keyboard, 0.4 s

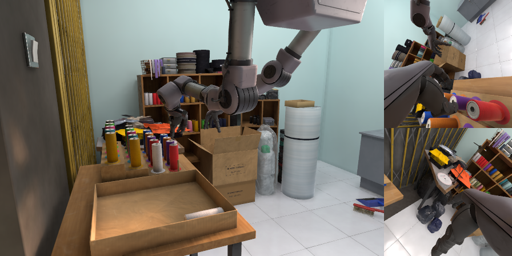R 106 290 1357, 0 100 0, -54 0 84, 96, tips 15 -12 123, 26 105 124, 5 106 125, -16 106 122, -40 102 103. L -74 246 1087, -27 93 26, -52 9 -85, 45, tips 15 -17 124, 23 -77 125, 5 -77 125, -11 -40 66, -27 -37 59. Base. Camera 420, 0 20 98, 100 2 0

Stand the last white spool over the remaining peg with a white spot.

L> d28 f11 s87 k6 q11 l11
